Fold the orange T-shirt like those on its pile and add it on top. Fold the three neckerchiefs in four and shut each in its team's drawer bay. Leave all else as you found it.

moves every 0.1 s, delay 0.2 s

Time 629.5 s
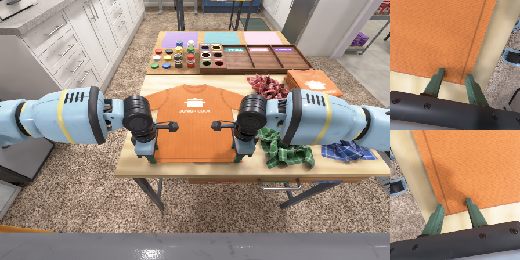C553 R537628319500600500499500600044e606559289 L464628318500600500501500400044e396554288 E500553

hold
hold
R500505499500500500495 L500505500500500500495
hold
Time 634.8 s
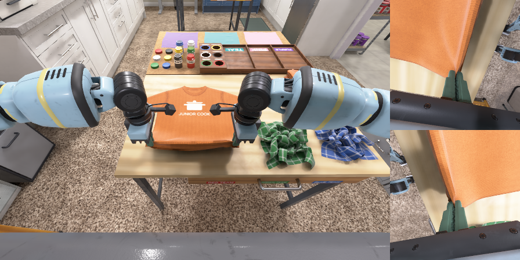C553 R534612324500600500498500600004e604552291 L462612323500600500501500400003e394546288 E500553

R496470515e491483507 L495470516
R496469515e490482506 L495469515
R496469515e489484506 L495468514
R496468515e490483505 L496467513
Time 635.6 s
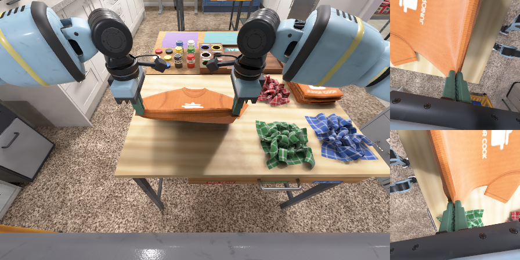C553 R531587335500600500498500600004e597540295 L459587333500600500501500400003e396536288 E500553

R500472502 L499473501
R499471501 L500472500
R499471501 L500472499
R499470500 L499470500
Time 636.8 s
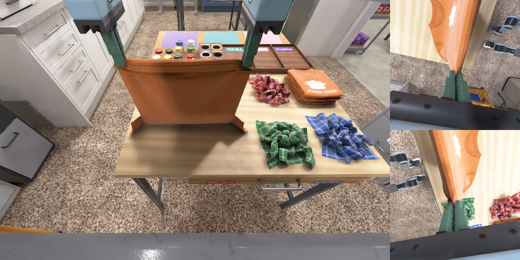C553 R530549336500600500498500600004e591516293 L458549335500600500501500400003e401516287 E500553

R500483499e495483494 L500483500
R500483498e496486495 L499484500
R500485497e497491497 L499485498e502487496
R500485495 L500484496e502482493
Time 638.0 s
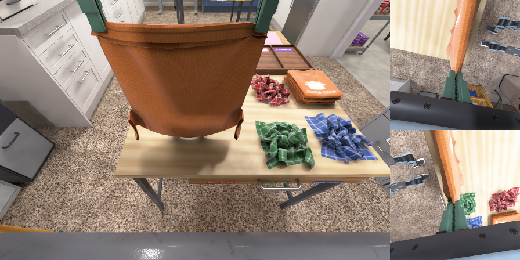C553 R530529328500600501498499600004e589502287 L458529327500600500501500400003e403503281 E500553

R501490483 L500490483
R501491482 L500492482
R500493482e505493493 L501494481e494494491
R500495481 L500494480
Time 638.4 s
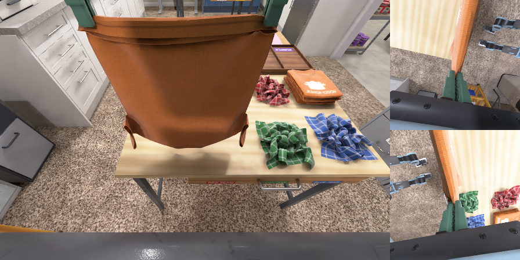C553 R530524320500600501498499600004e592500285 L458525319500600500501500400003e400501279 E500553

R500497481 L500495481
R500498489 L500497489
hold
hold
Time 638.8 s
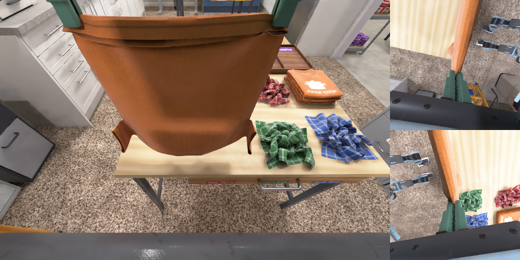C553 R530522313500600501498499600004e594498283 L458523312500600500501500400003e398499276 E500553

hold
hold
hold
hold
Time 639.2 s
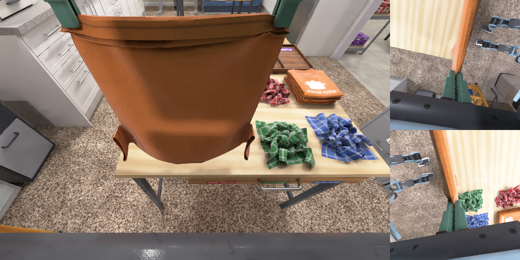C553 R530522313500600500498500600004e594498282 L458523312500600500501500400003e398499276 E500553

hold
hold
hold
hold
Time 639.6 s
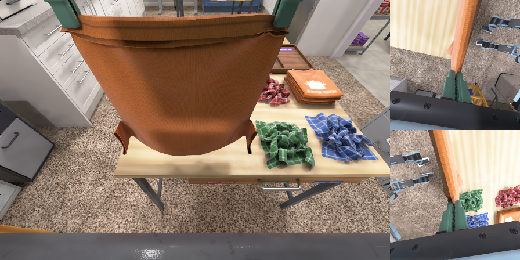C553 R530522313500600500498500600004e594498282 L458523312500600500501500400003e398499276 E500553

hold
hold
hold
hold
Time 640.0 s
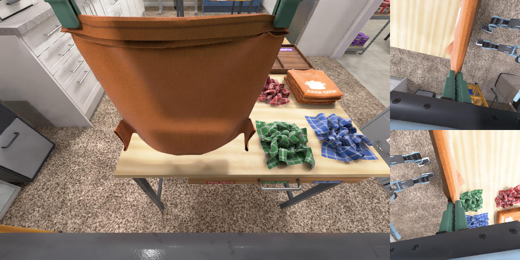C553 R530522313500600500498500600004e594498282 L458523312500600500501500400003e398499276 E500553

hold
hold
hold
hold
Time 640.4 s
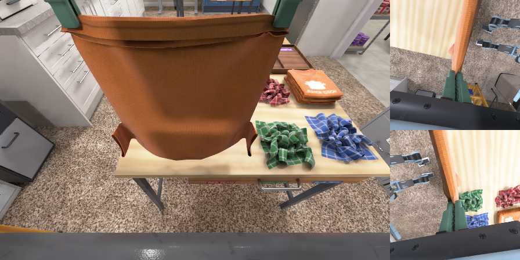C553 R530522313500600500498500600004e594498282 L458523312500600500501500400003e398499276 E500553

hold
hold
hold
hold
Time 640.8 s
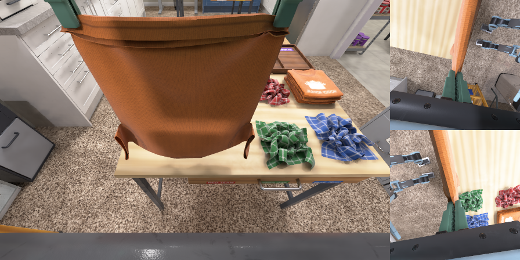C553 R530522313500600500498500600004e594498282 L458523312500600500501500400003e398499276 E500553

hold
hold
hold
hold
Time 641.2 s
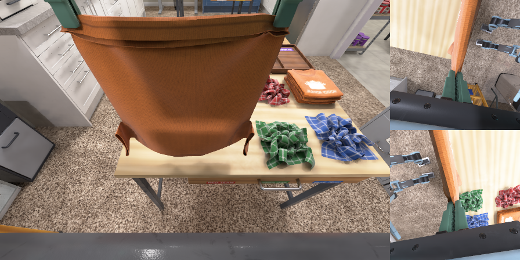C553 R530522313500600500498500600004e594498282 L458523312500600500501500400003e398499276 E500553

hold
hold
hold
hold
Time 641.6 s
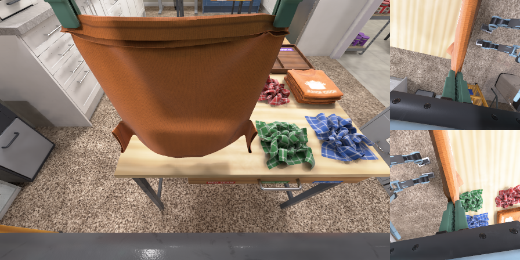C553 R530522313500600500498500600004e594498282 L458523312500600500501500400003e398499276 E500553

hold
hold
hold
hold
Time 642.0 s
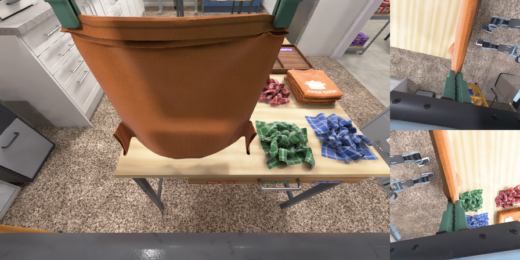C553 R530522313500600500498500600004e594498282 L458523312500600500501500400003e398499276 E500553

hold
hold
hold
hold
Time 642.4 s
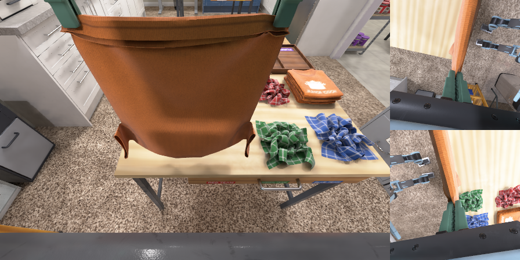C553 R530522313500600500498500600004e594498282 L458523312500600500501500400003e398499276 E500553

R500507505 L500507505
R499514510 L499514510
R499518513 L499517514
R500517513 L499517515
R501517513 L499517514
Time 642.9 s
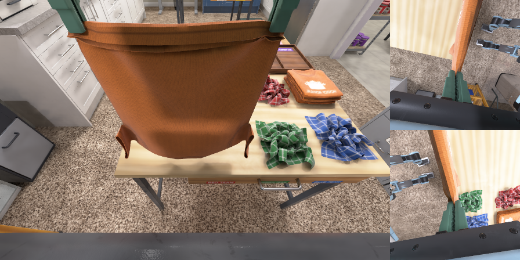C553 R530526315500600500498500600004e594500284 L458526314500600500501500400003e398500277 E500553

R501517514 L499518513
R501518514e499507504 L500519514e500506504
R501519515e499506504 L499520515
R501519516 L500519514
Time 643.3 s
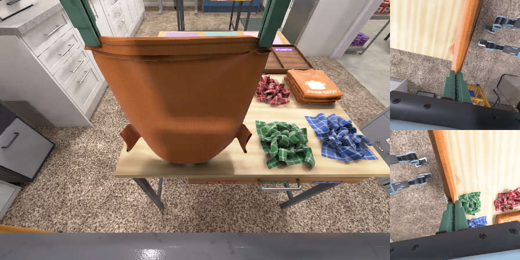C553 R530534322500600500498500600004e594504287 L457534321500600500501500400003e398505280 E500553

R500519516 L501519513
R500519515 L501520514
R500519515 L500520514
R500520515500500500500 L499520515
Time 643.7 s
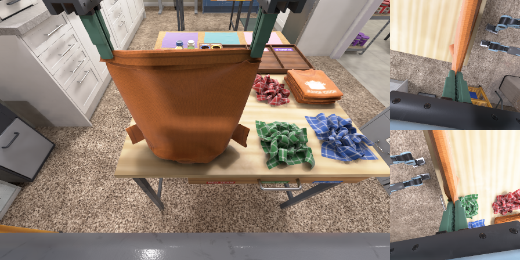C553 R530542328500600500498500600004e593508289 L458542327500600500501500400003e398508282 E500553

R500520515 L500520515
R500521516 L499521516
R500521518 L499521517
R500521518e493508505 L499522518e505508506
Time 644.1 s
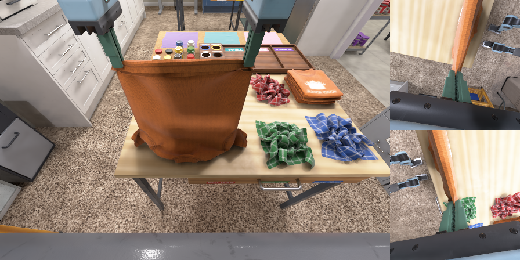C553 R530550335500600500498500600004e592513291 L457551333500600500501500400003e400513285 E500553

R499521518 L500523518
R498521518 L500523518
R498523517 L499523518
R499524517 L499523518
